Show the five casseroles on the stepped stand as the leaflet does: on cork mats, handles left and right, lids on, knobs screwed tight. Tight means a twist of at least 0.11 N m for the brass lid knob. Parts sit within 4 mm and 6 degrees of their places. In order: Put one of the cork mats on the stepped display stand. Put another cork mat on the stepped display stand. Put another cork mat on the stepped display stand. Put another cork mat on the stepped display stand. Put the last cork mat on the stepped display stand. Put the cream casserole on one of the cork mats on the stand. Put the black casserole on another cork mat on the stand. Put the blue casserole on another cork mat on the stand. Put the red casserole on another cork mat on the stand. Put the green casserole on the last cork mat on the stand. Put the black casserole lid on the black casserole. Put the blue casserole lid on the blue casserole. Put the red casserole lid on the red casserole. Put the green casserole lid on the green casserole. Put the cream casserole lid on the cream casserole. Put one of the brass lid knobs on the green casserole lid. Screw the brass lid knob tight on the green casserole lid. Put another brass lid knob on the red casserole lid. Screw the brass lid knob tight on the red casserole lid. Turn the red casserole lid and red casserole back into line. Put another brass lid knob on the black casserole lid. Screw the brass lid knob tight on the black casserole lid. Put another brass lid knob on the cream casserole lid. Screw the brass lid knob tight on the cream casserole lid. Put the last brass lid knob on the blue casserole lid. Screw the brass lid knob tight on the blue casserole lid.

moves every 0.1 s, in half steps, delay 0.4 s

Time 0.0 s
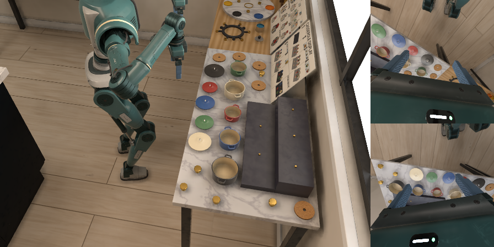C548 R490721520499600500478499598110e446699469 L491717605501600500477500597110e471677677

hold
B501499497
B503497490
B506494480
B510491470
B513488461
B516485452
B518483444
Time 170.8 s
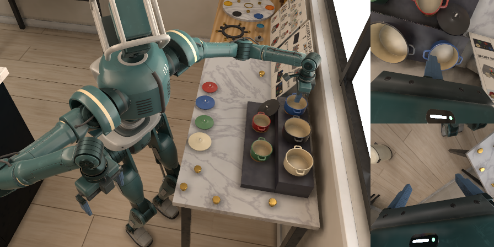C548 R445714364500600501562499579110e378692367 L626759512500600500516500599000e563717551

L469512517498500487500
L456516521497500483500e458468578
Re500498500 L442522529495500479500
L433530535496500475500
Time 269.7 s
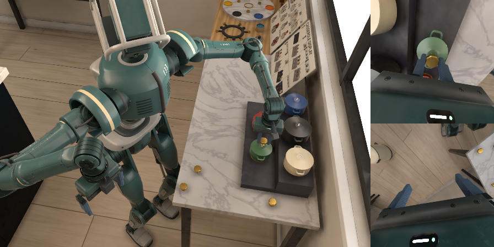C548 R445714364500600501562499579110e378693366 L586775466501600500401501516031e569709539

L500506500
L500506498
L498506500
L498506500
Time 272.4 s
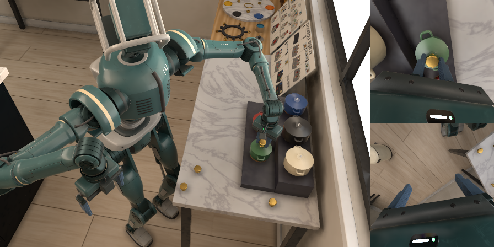C548 R445714364500600501562500579110e378691367 L585779466501600500428501570031e569709538

L500502502500560500500e500498500
Re502504498
hold
L500502500500500500500
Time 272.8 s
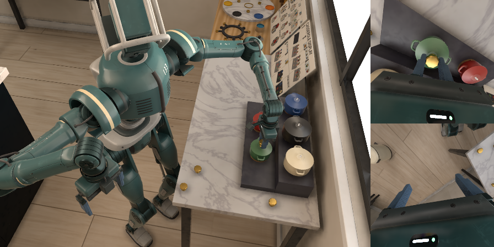C548 R445714364500600501562499579110e378692367 L585779466501600499498501600031e569708538

hold
hold
L500502502500544500500
L500502502500586500500
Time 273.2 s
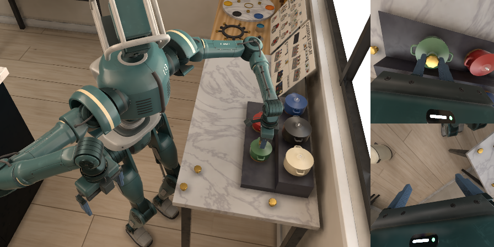C548 R445714364500600501562499579110e378692367 L585779466501600499516501599031e569708539

L500504502500600500500e502494498
Re500500500 L500504502500604500500e502492498
L502504502500604500500e500496498
Re498494502 L502504502500604500500e500498500
L502506502500604500500e502498498
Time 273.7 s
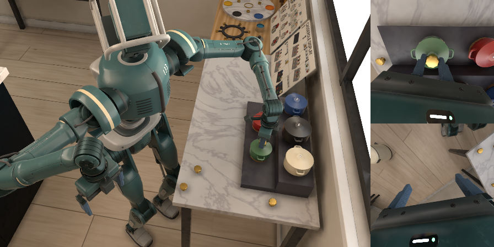C548 R445714364500600501562499579110e378692367 L584779466500600499546501589031e569708539

Re502504498 L502506502502596500500
L502506502502560500500
L502506502500522500500
hold
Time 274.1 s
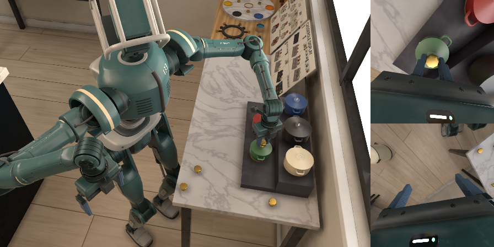C548 R445714364500600501562499579110e378692367 L584779466500600499595501530031e569707539

hold
L502506502500542500500
L502506502500586500500
L502506500500602500500
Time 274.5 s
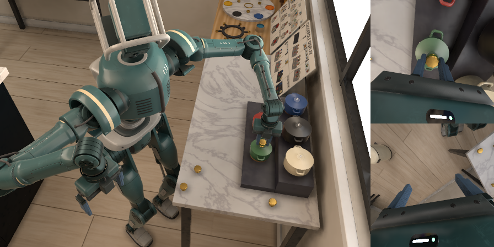C548 R445714364500600501562499579110e378692367 L584779466499600499599501484031e570706538

L502506500500604500500
L504506501500604500500
L504506501500604500500e503494496
Re500502500 L502506500500602498500e503492496
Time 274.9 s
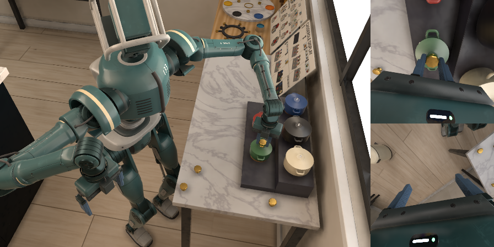C548 R445714364500600501562499579110e378692367 L584779467499600499589500454031e570706538

L502506500500596498500e500498498
L502506500500560500500e500500498
L502506500500520500500
hold
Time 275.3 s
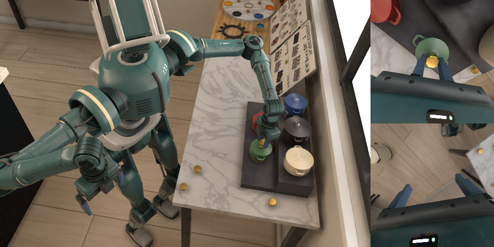C548 R445714365500600501562499579110e378693366 L584779467499600500530500405031e570705538

hold
hold
L502506500500536500500
L502506500500572500500
